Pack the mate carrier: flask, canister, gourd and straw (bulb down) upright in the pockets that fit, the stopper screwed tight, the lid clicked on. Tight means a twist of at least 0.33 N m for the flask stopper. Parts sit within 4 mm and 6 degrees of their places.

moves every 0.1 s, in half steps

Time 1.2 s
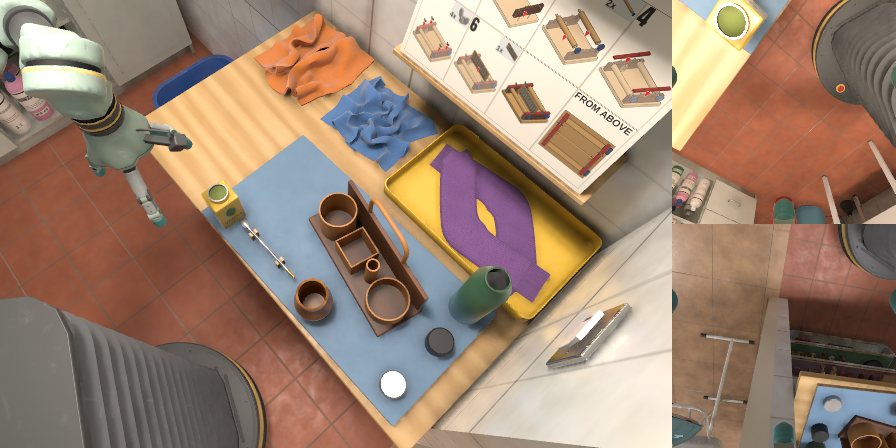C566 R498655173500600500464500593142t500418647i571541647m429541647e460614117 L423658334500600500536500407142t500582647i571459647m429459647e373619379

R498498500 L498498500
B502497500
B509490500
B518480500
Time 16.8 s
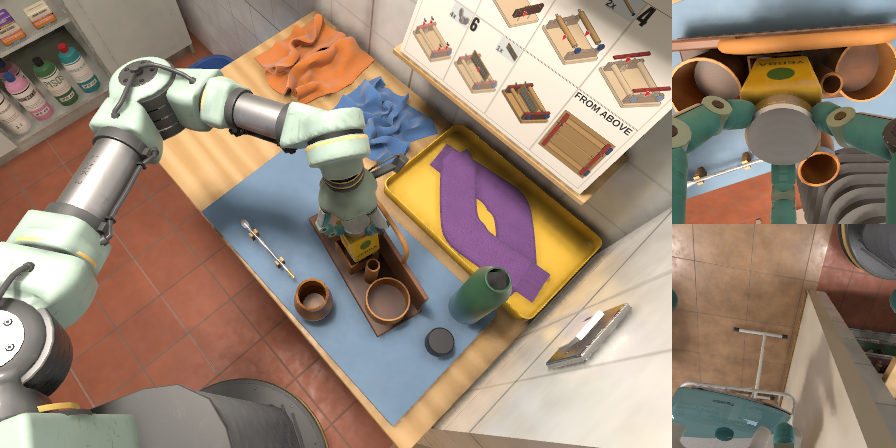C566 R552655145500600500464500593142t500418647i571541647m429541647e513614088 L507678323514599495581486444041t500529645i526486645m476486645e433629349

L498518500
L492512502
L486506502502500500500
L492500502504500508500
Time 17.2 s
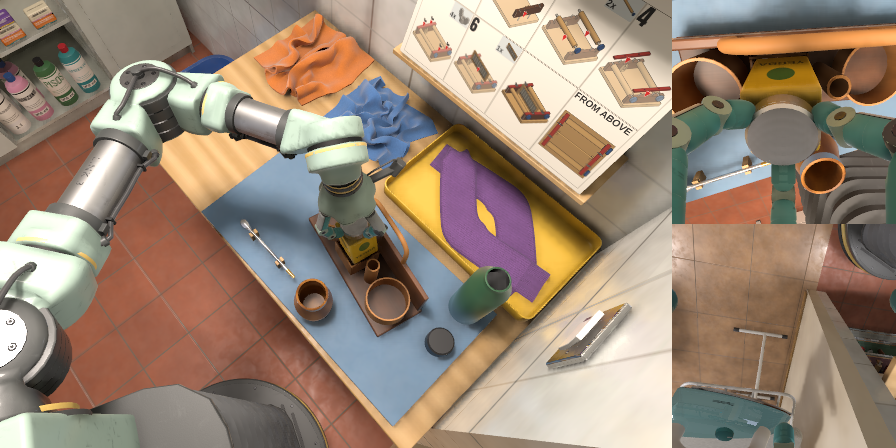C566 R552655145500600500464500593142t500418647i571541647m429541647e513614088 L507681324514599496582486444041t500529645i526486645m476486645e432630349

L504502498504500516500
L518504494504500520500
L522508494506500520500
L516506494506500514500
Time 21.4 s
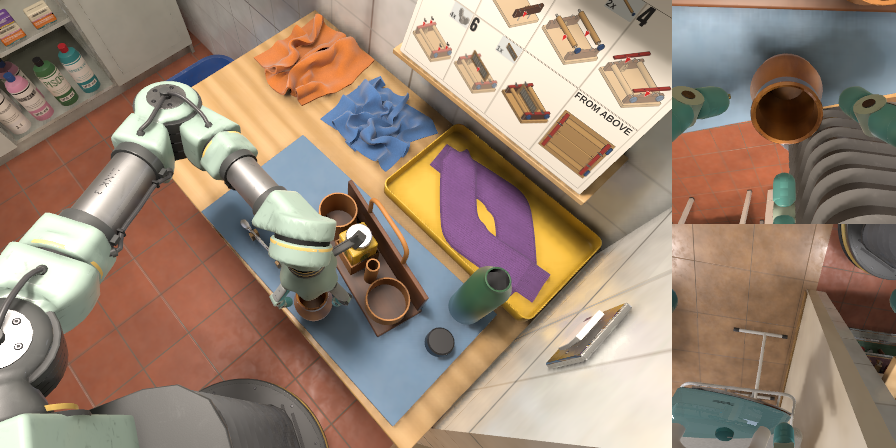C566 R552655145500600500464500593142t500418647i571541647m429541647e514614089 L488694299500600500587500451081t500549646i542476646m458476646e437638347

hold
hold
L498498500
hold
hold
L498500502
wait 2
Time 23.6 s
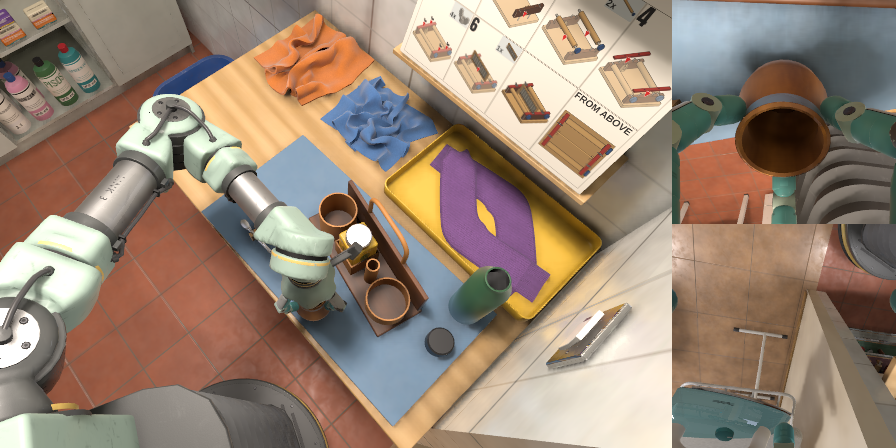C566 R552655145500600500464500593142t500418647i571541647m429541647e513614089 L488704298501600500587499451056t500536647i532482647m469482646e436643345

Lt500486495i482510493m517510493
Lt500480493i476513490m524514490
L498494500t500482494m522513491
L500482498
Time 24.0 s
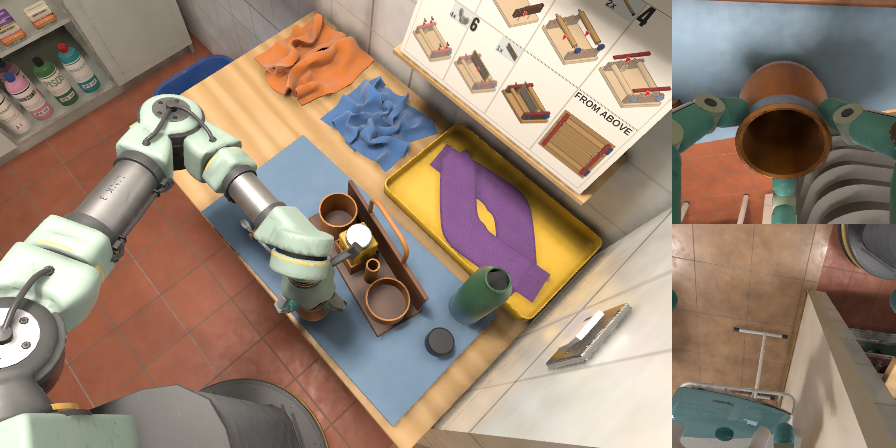C566 R552655145500600500464500593142t500418647i571541647m429541647e513614089 L488704298501600500587499451052t500534646i529483645m471483645e436643345

L506466494
L528446476
L554432457
L585428443
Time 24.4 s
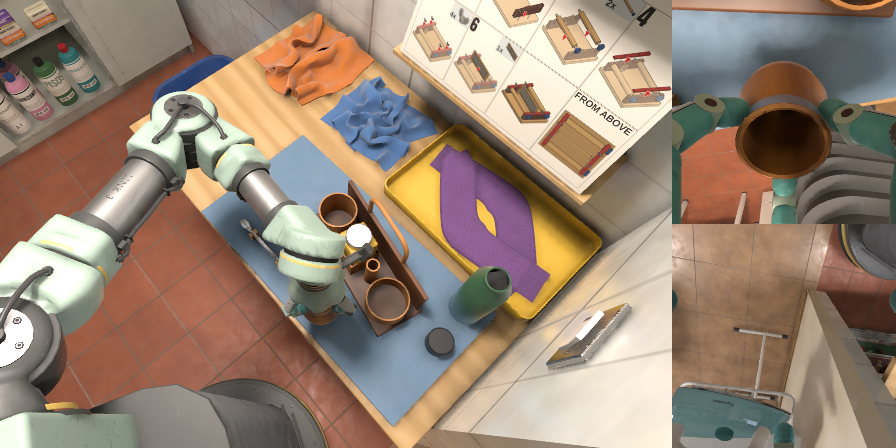C566 R552655145500600500464500593142t500418647i571541647m429541647e513614089 L493695293501600500587499451052t500534646i529483645m471483645e442641344

L605432447500500502500
L618438479
L618444519
L603462551498500500500e546470481
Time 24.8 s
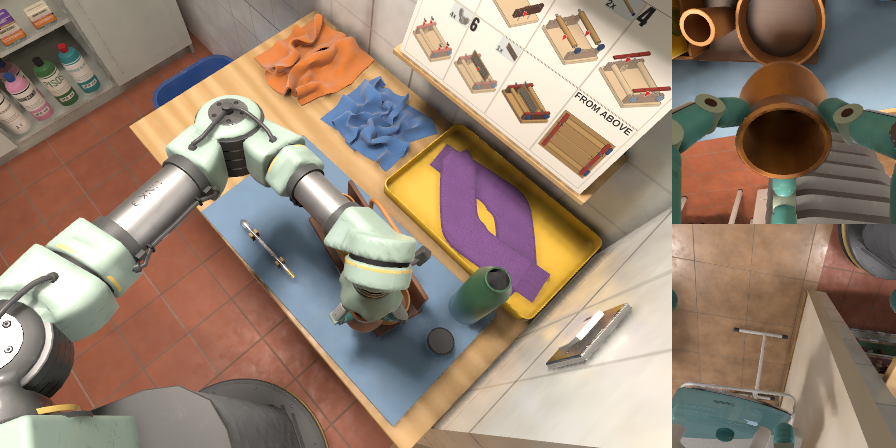C566 R552656144500600500464500593142t500418647i571541647m429541647e514614089 L511686289500600500587500451052t500534646i529483645m471483645e461634338

L583484559
L550510545
L526524528
L508522510
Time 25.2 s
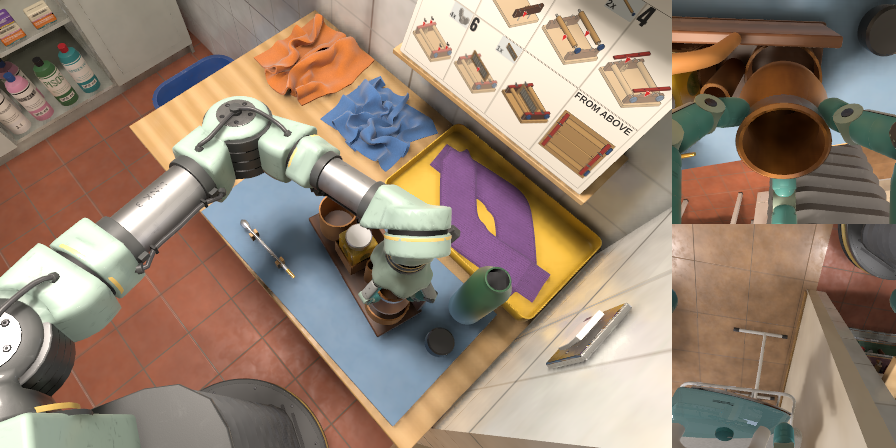C566 R552655145500600500464500593142t500418647i571541647m429541647e513614088 L523686297499600499587500451052t500534646i529483645m471483645e465633336

hold
hold
hold
hold
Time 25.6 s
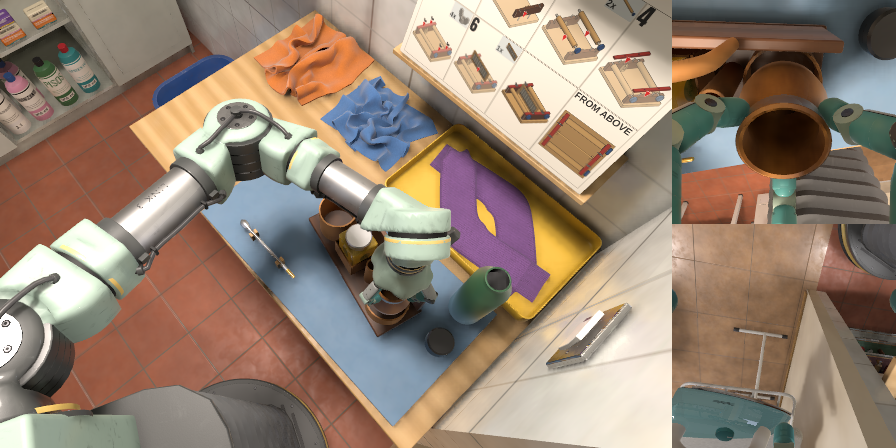C566 R552655145500600500464500593142t500418647i571541647m429541647e513614088 L524688297500600499587500451052t500534646i529483645m471483645e465634336

L496510502500500498500
L496526502
L496548502500500498500
L498560500
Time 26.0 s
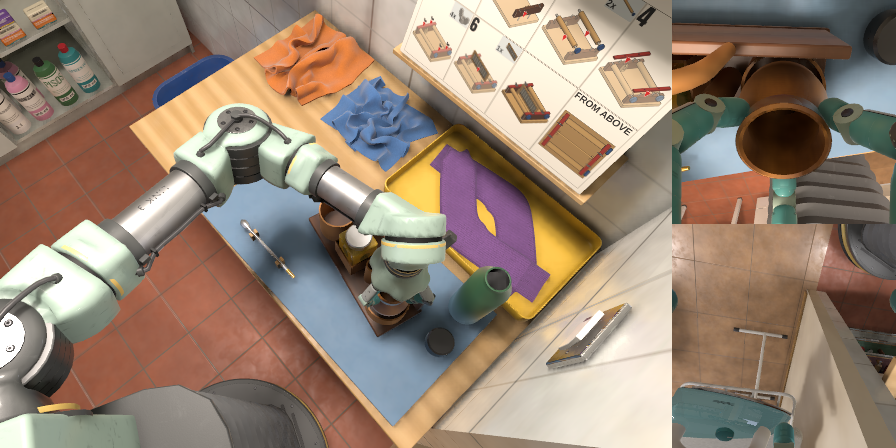C566 R552655145500600500464500593142t500418647i571541647m429541647e513614088 L524693298501600499587499451052t500534646i529483645m471483645e464637336

L498560500
L498548500
L496528500
L496512500
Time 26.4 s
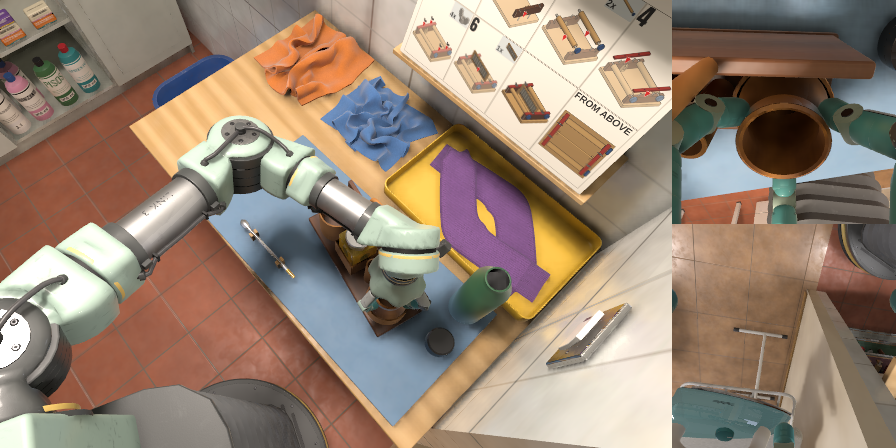C566 R552655145500600500464500593142t500418647i571541647m429541647e513614088 L524701297501600499587499451052t500534646i529483645m471483645e463642334

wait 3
Lt500487496i483509494m517510494
Lt500495499i494503499m506503499
Lt500501500i501500500m499500500
Lt500502500i502499500m498499500
Lt500503500i503499500m498499500
Lt500504500i503498500m497498500
Lt500508500i506496500m494496500
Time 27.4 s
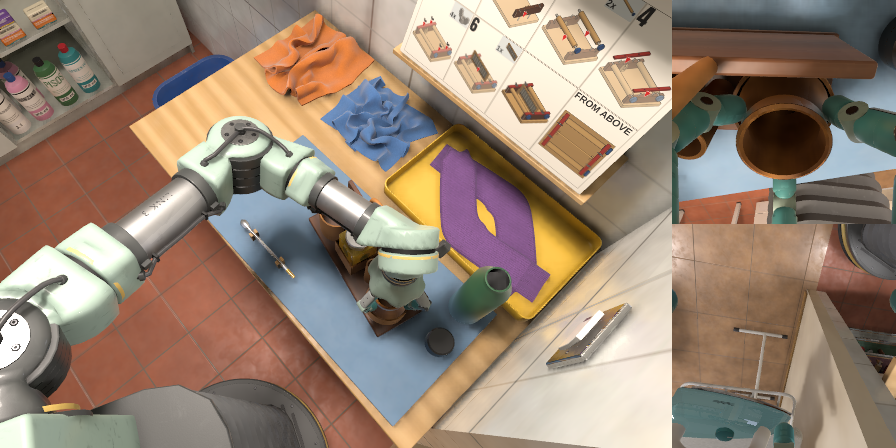C566 R552655145500600500464500593142t500418647i571541647m429541647e513614088 L524701297501600499587499451059t500538646i533482646m468482646e463642334

Lm494496501
Lt500504501i504497501
hold
L498496500
L498482502i501500500
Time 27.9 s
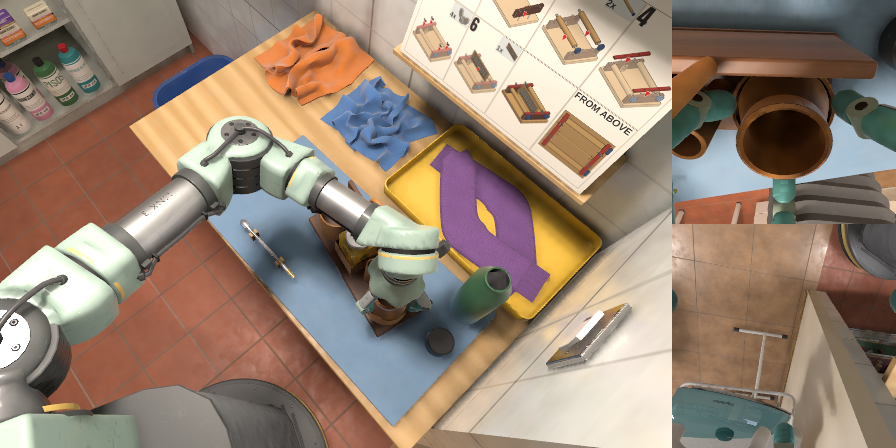C566 R552655145500600500464500593142t500418647i571541647m429541647e513614088 L523701297501600499587499451072t500544647i538478647m462478647e463642334

L498462502t500501500
L498426502
L500392500t500500499
L518366498500498500500t500499500e530426498
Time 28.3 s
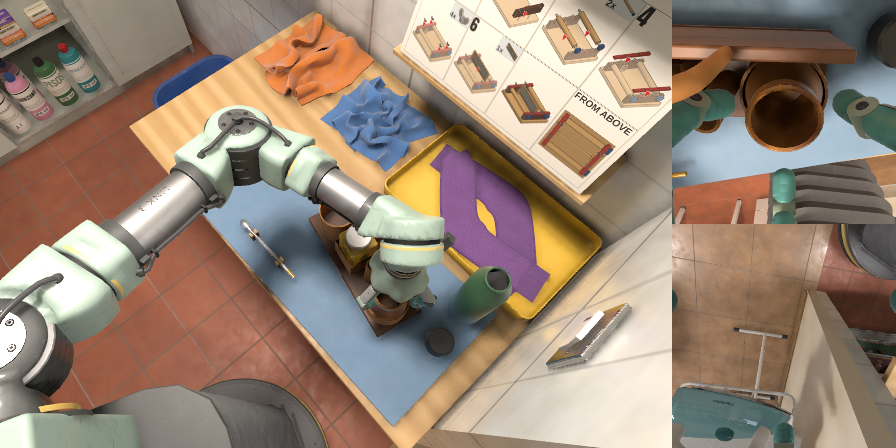C566 R552655145500600500464500593142t500418647i571541647m429541647e513614088 L524691298501600499587499451073t500545647i539478647m462478647e464636336

L542360498500494500500i499500500
L580376497500490500500t500495500i493504499m507504499
L610400499500486500500t500497500i497502500m502501500
L630422499502484502500t500494499i493504499m508504499
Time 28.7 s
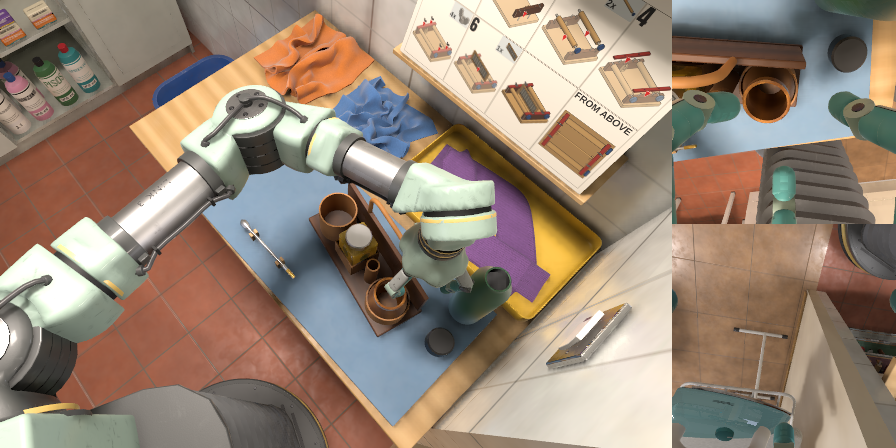C566 R552655145500600500464500593142t500418647i571541647m429541647e513614088 L535670297501600499590499456065t500541647i535480646m465480646e474622331

L634434499502482500500t500499500i500500501m500500501
L626454497502484500500
L608476497502486498500
L572504499502490498500m499499500
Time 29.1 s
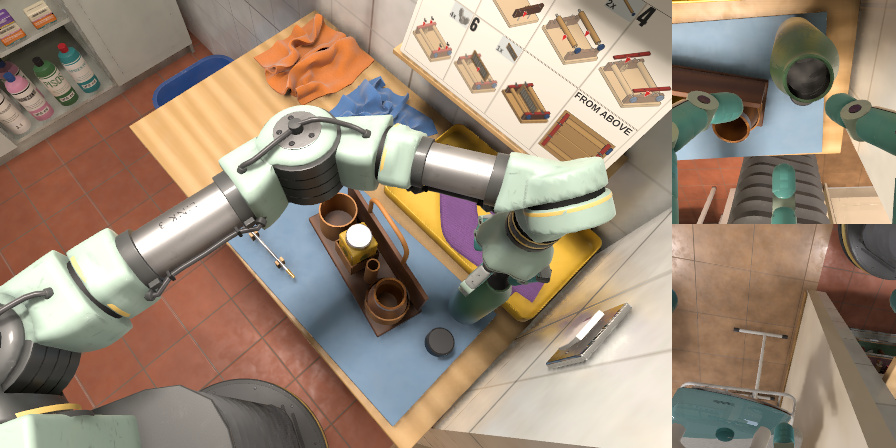C566 R552656145500600500464500593142t500418647i571541647m429541647e513614088 L558661296500600499594500465063t500540646i534480647m466480647e490612313

L538524502
L512526502
hold
hold
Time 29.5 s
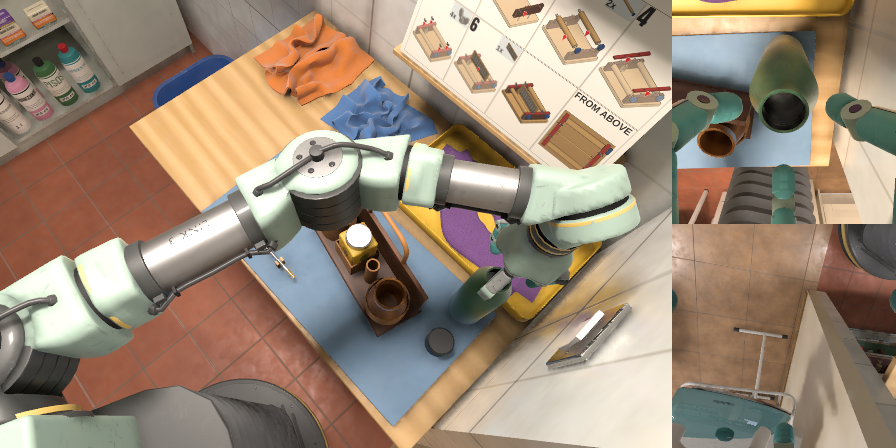C566 R552655145500600500464500593142t500418647i571541647m429541647e513614088 L564664296500600500594500467064t500540646i535480647m466480647e494613308

L496498500
hold
hold
hold
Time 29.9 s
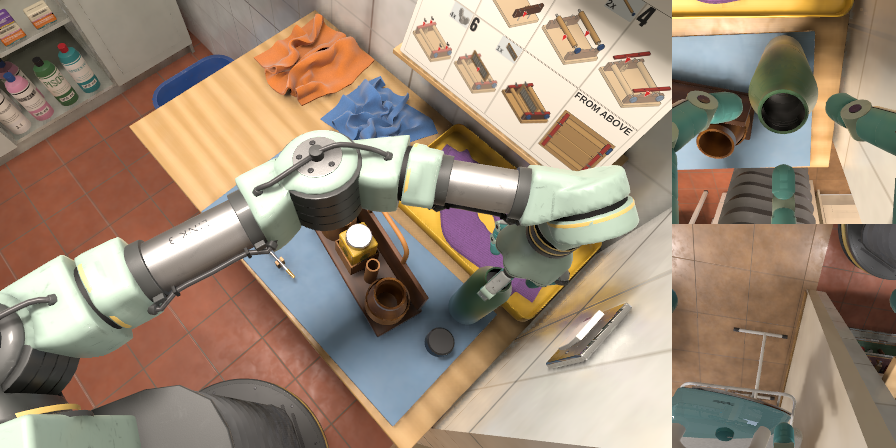C566 R552655144500600500464500593142t500418647i571541647m429541647e513614088 L564664296501600500594500467064t500540646i535480647m466480647e494613308

L494498502
hold
hold
hold
L494506500
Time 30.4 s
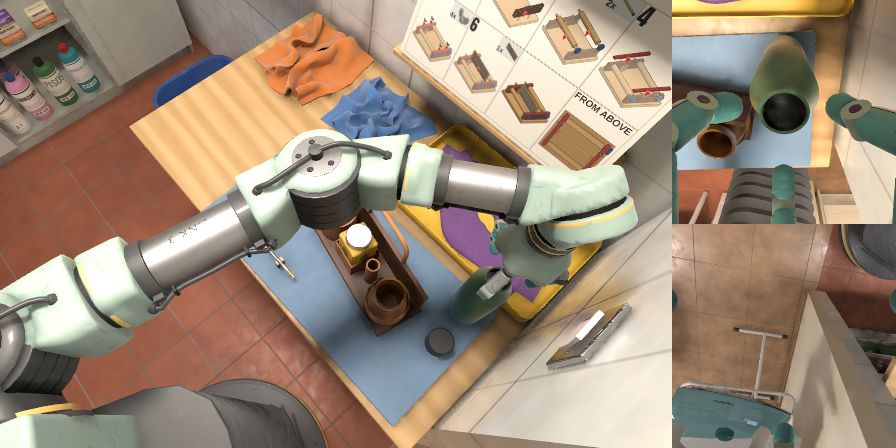C566 R552655145500600500464500593142t500418647i571541647m429541647e513614088 L564664296501600500594500467064t500540646i535480647m466480647e494614308

L494516500
L496532500
L496542502
L496542502
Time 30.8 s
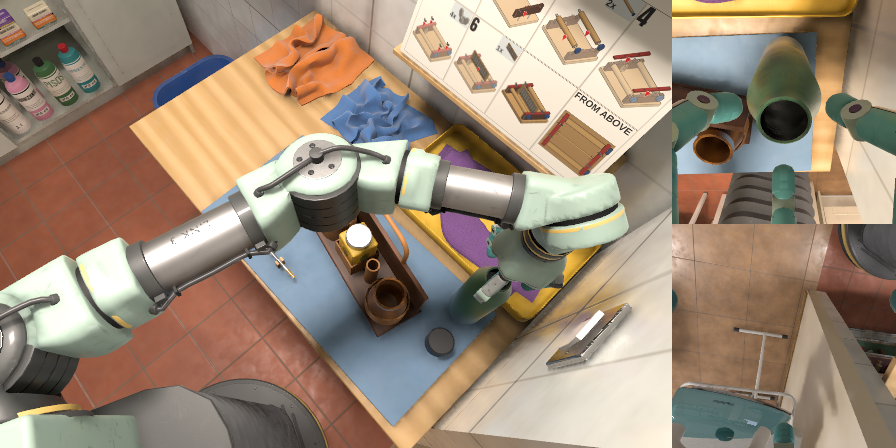C566 R552655145500600500464500593142t500418647i571541647m429541647e513614088 L564669296501600500594500467064t500540646i535480647m466480647e494617308

L494532502
L496516500
hold
L496500500
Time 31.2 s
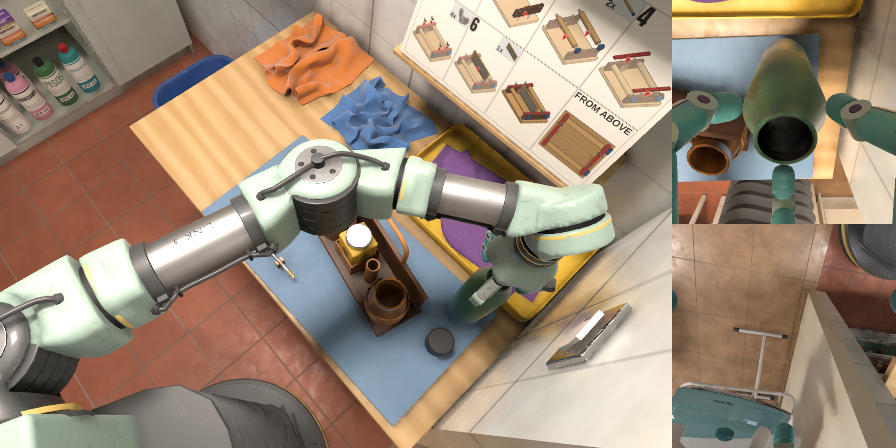C566 R552655145500600500464500593142t500418647i571541647m429541647e513614088 L563674296501600500594500467064t500540646i535480647m466480647e493620309

Lt500496500i496502500m504503500
Lt500488500i489506500m511506500
L496500502i489506500m511506500
Lt500488500i489507500m511506500
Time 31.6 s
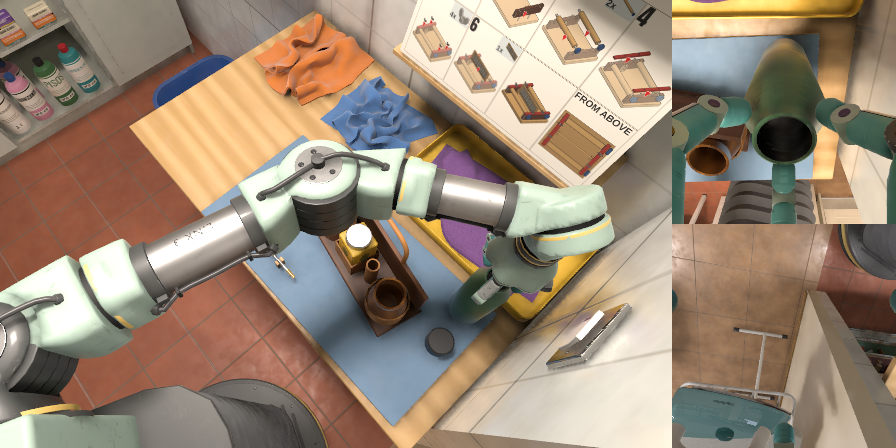C566 R552655145500600500464500593142t500418647i571541647m429541647e513614088 L563674296501600500594500467050t500532647i529483647m471483647e493620309

Lt500497499i495503498m505503498
Lt500488495i484510492m516509492
Lt500476488i471517481m529517482
Lt500469482i463521472m536521473
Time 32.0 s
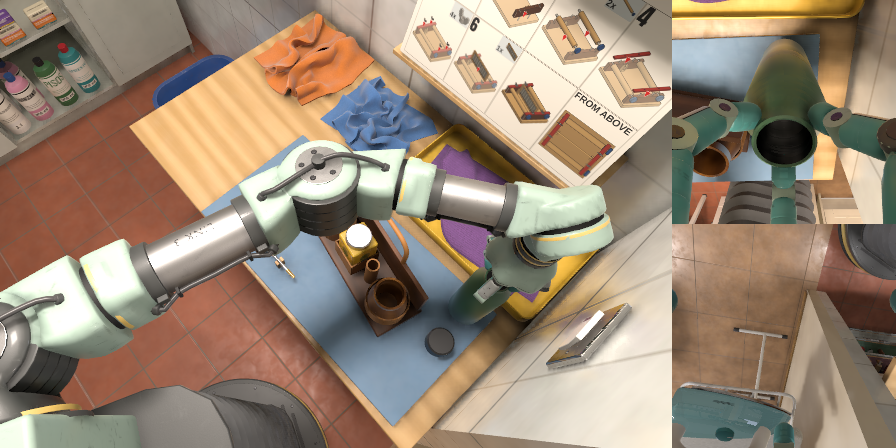C566 R552655145500600500464500593142t500418647i571541647m429541647e513614088 L563675296500600500594500467036t500526646i522488646m478487646e493620309

Lt500470483i464520473m535521474
Lt500471484i464520474
L496494500498500500500
hold
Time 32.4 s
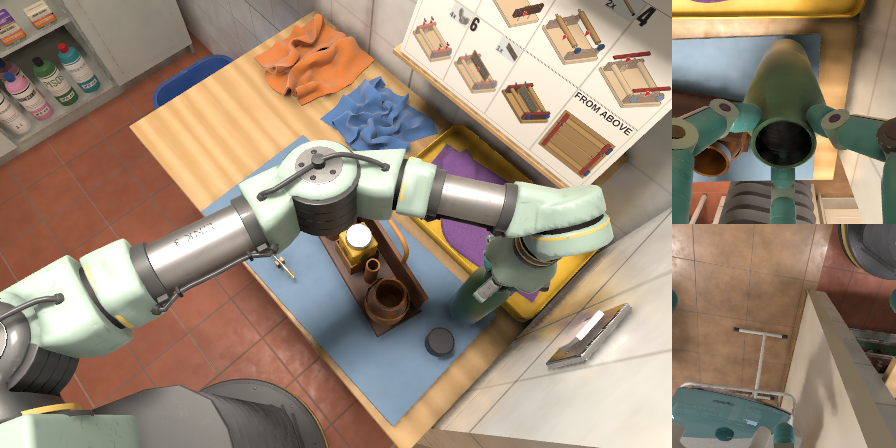C566 R552655145500600500464500593142t500418647i571541647m429541647e513614088 L563675296500600500594500467035t500525645i522488646m478486645e493620309

hold
hold
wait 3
L494494500
hold
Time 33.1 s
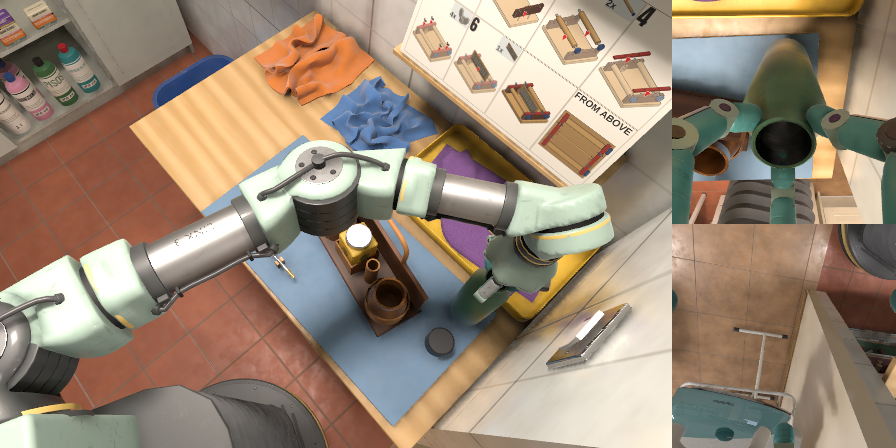C566 R552655145500600500464500593142t500418647i571541647m429541647e513614088 L563674296500600499594500467035t500525645i522488646m478487645e493620309

hold
hold
L496482502
L496464502e508486492
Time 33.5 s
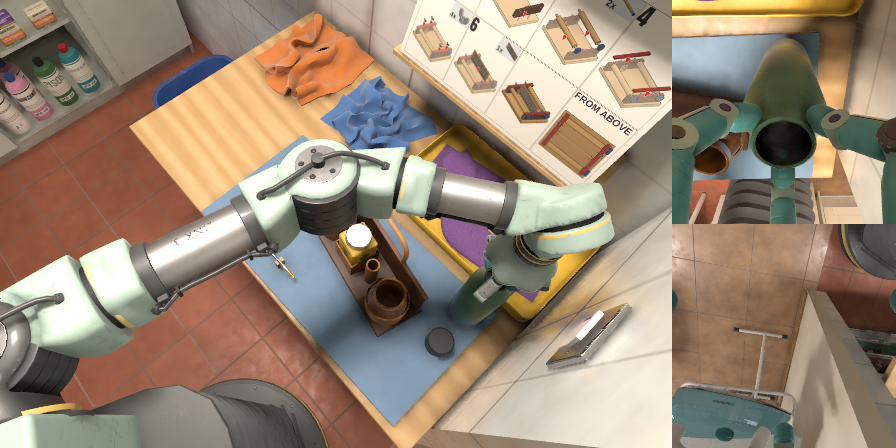C566 R552655145500600500464500593142t500418647i571541647m429541647e513614088 L563673296500600499594500467035t500525645i522488646m478487645e493620309

L492430506e508464492
L488402510t500472485i464519474m535522474
L476376524502500498500
L462368538
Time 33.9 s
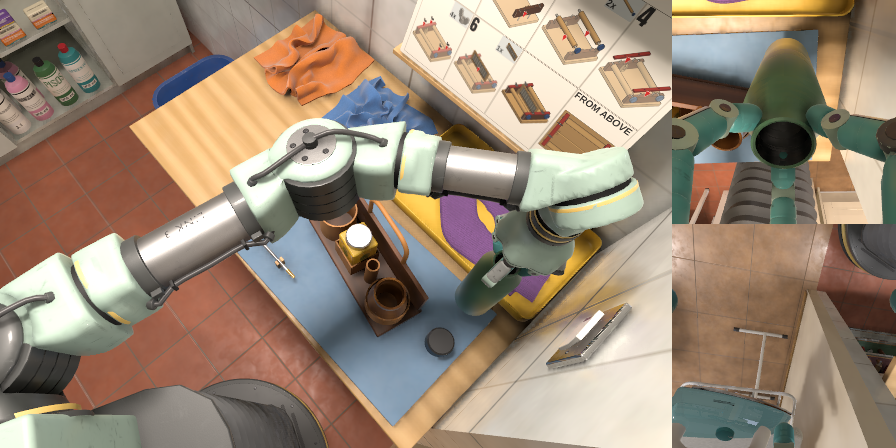C566 R552655145500600500464500593142t500418647i571541647m429541647e513614088 L562657299501600500594499467035t500525645i522488646m478487645e492611310

L445378559502500496500
L433390577502500496500
L419412593502500494500
L409428599504500494500
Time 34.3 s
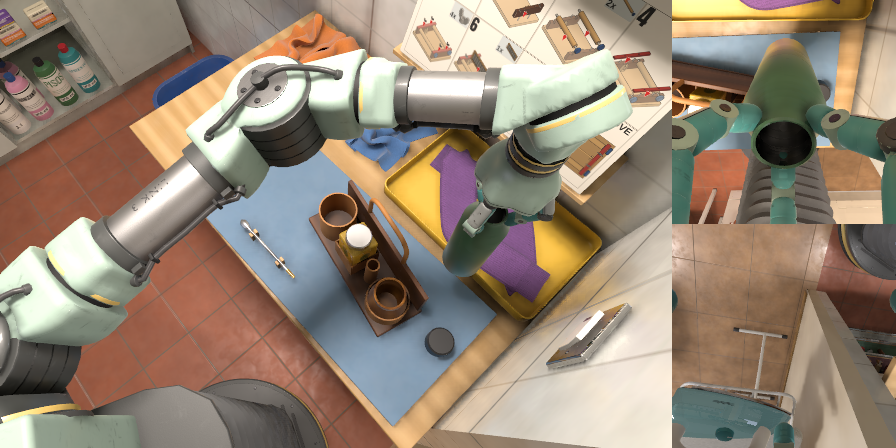C566 R552655145500600500464500593142t500418647i571541647m429541647e513614088 L551639312504600502594497467035t500525645i522488646m478487645e482599320

L399438597504500494500e407478577
L391440589504500494500
L383440577504500494500
L375440565504500494500
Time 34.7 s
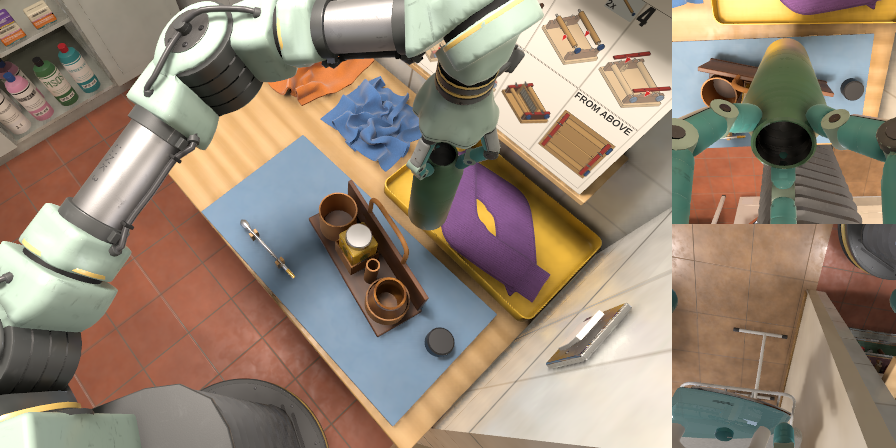C566 R552655145500600500464500593142t500418647i571541647m429541647e513614088 L532629328508600504594494467035t500525645i522488645m478487645e464595334

L369440549504500494500
L366444537504500494500
L366462527
L372484521502500496500
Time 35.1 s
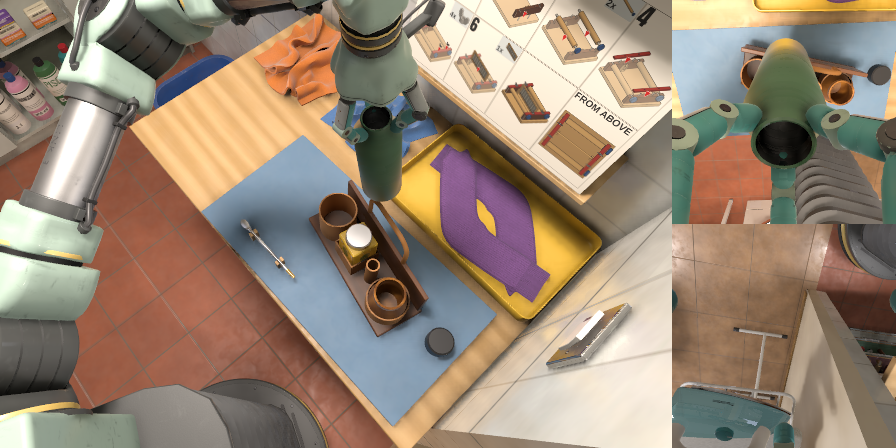C566 R552655145500600500464500593142t500418647i571541647m429541647e513614088 L509621335512599506594491467034t500525645i522488645m478487645e442592344

L390522517502500496500
L416552513
L446578509
L468586504500500500500
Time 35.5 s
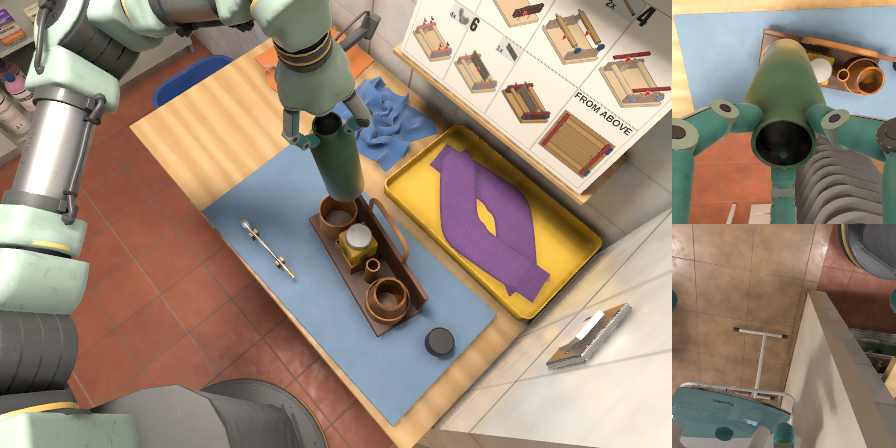C566 R552655145500600500464500593142t500418647i571541647m429541647e514614089 L496631338514599507594489466034t500525645i522488645m478487645e426599349

L486588502
L492582500
L496568498
L496548498
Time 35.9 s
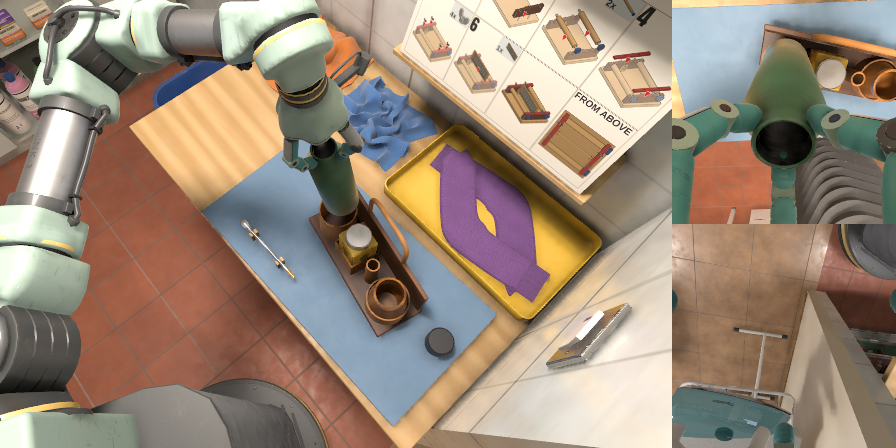C566 R552655145500600500464500593142t500418647i571541647m429541647e514614089 L495645338514599507594489467034t500525645i521488645m478487645e422607351

L498526498
hold
hold
hold
Li464518474
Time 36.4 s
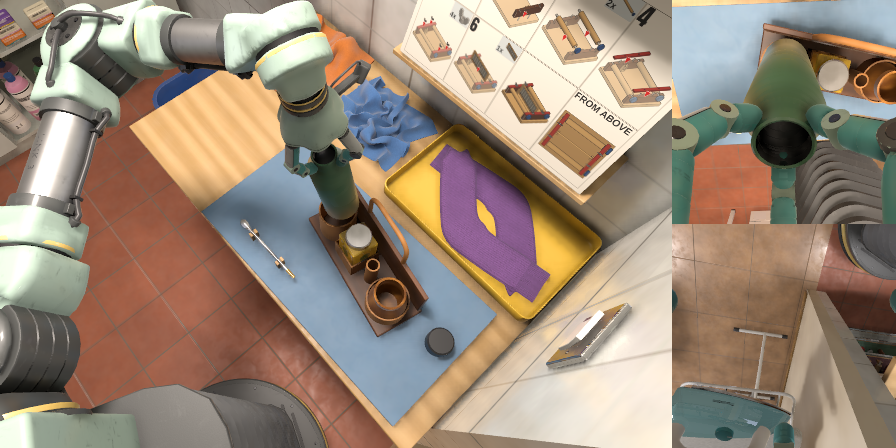C566 R552655145500600500464500593142t500418647i571541647m429541647e514614089 L495648338514599507594489466034t500525645i521488645m478487645e421609351

hold
L498496498
L500496496
hold
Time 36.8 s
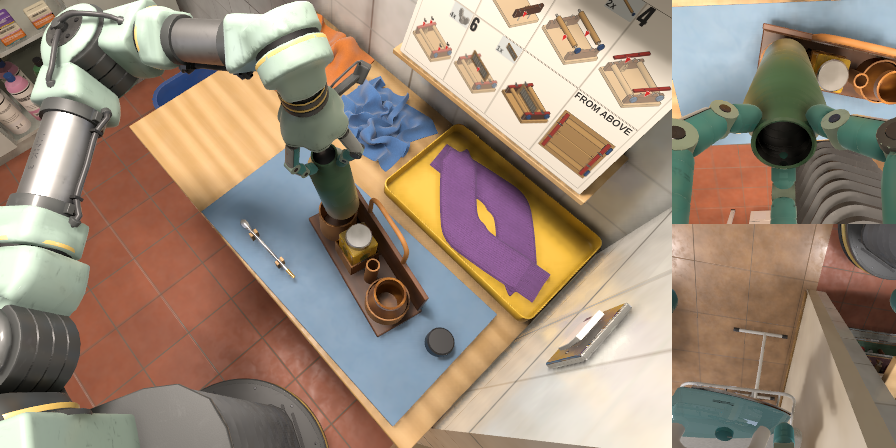C566 R552655145500600500464500593142t500418647i571541647m429541647e514614089 L495648338514599507594489467034t500525645i521487645m478487645e421609351

hold
hold
hold
L498506500502500500500
L500514500504500502500
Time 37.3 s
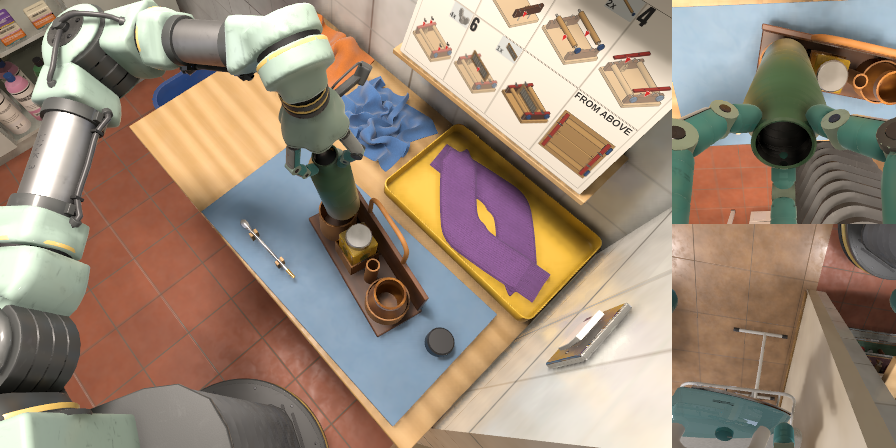C566 R552655145500600500464500593142t500418647i571541647m429541647e514614089 L495649338514599508594490466034t500525645i521487645m478487645e422609351

L500520500
L498518498
L488510492
L480502490500500500500
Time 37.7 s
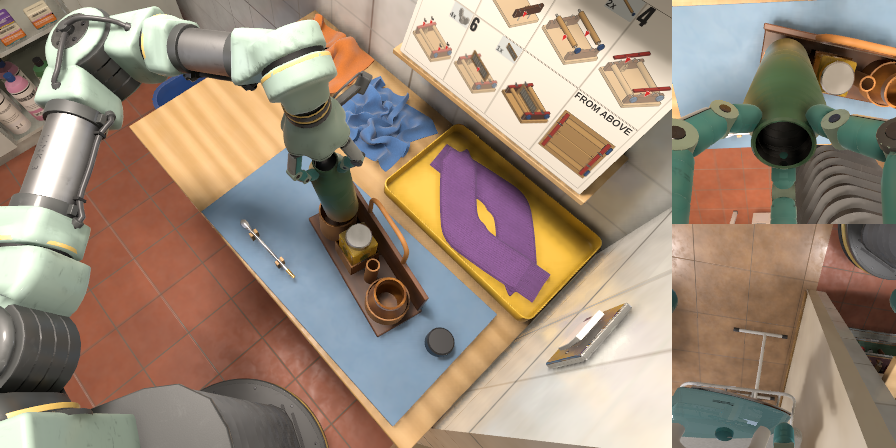C566 R552655145500600500464500593142t500418647i571541647m429541647e514614089 L495652337513599509594491466034t500525645i521487645m478487645e422611351

L494498496496500508500
L516500510490500516500
L536504518488500520500
L538508522488500520500
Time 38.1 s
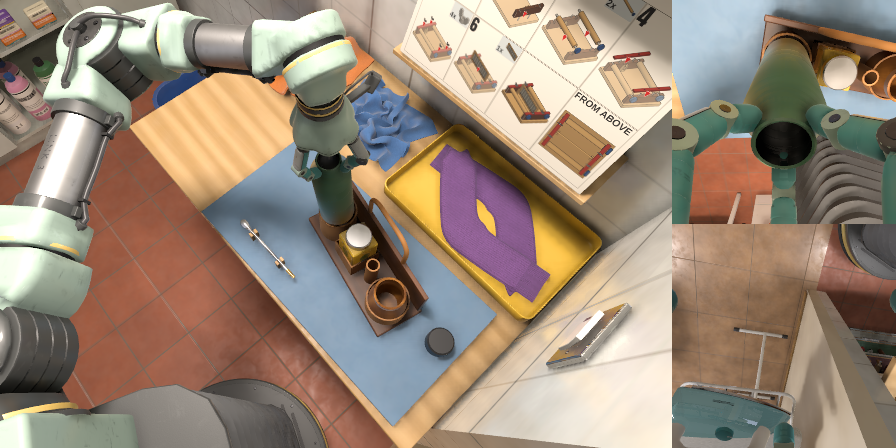C566 R552655145500600500464500593142t500418647i571541647m429541647e513614089 L497653339504600504594497467034t500525645i521487645m478487645e426610351

L526508514492500514500
hold
hold
hold
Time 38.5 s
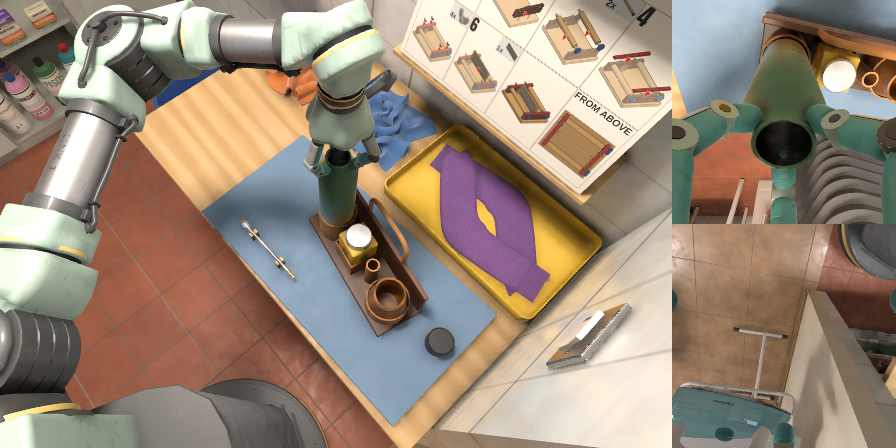C566 R552655145500600500464500593142t500418647i571541647m429541647e514614088 L500653340499600501594502467034t500525645i521487645m478487645e432608350

hold
L496508500
L498512500
L498514500
hold
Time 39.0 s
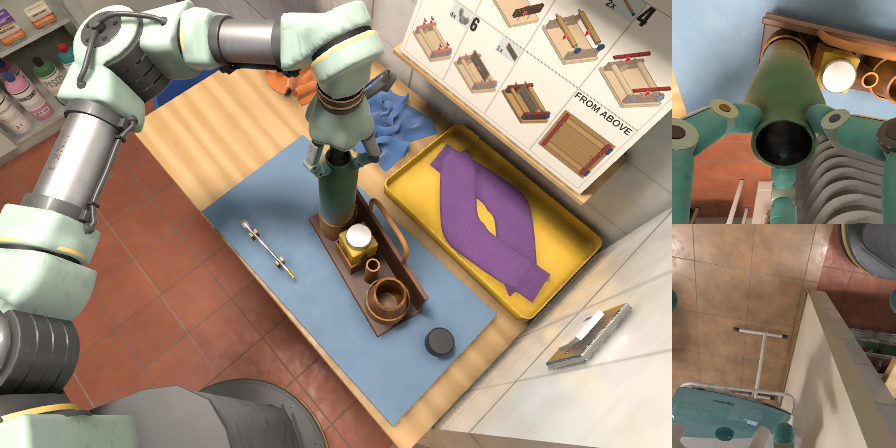C566 R552655145500600500464500593142t500418647i571541647m429541647e514614089 L500653340499600501594501467035t500525645i522488645m478487645e432609350

hold
hold
L494500502
L492488500500500498500
L486476496504500490500
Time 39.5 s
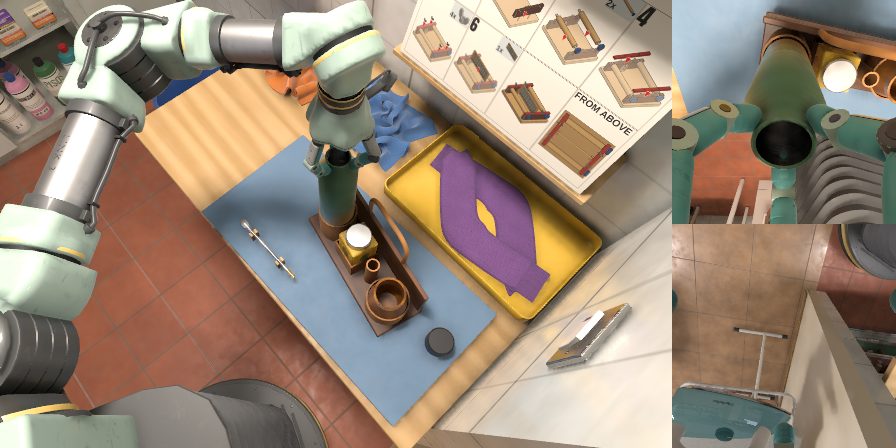C566 R552655145500600500464500593142t500418647i571541647m429541647e514614089 L500653340498600501594502467034t500525645i521487645m478487645e433608350

L478464490510500482500
L474466486512500476500
L474474484512500478500
L482486488
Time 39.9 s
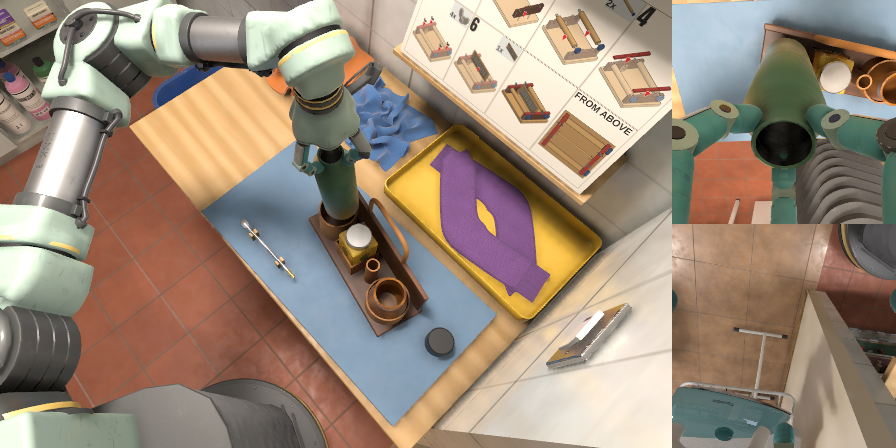C566 R552655145500600500464500593142t500418647i571541647m429541647e513614088 L497649339510599507594493467034t500525645i521487645m478487645e425609351

L492492494504500494500
hold
L500496500
hold
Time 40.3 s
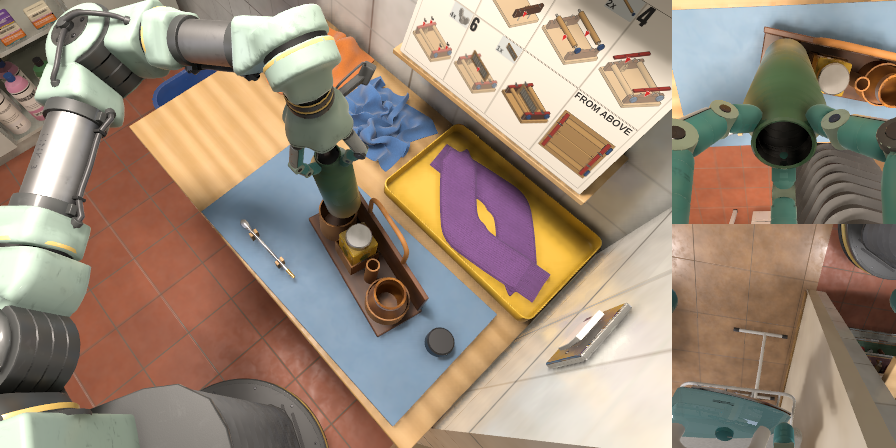C566 R552655145500600500464500593142t500418647i571541647m429541647e514614089 L496648338513599509594491466034t500525645i521487645m478487645e423609351

L496496498
L494502496
L494510496
L496516498
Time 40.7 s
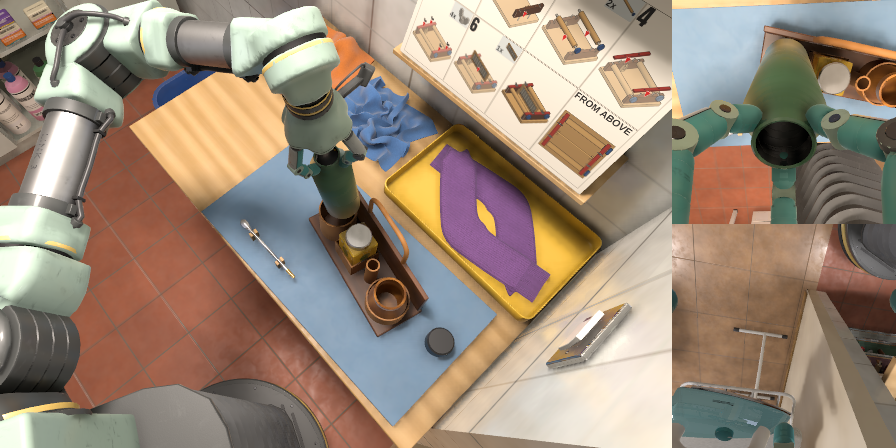C566 R552655145500600500464500593142t500418647i571541647m429541647e513614088 L496649338513599509594491466034t500525645i521487645m478487645e423609351

L496516498
L488510494
L480504490498500500500
L492500496494500506500
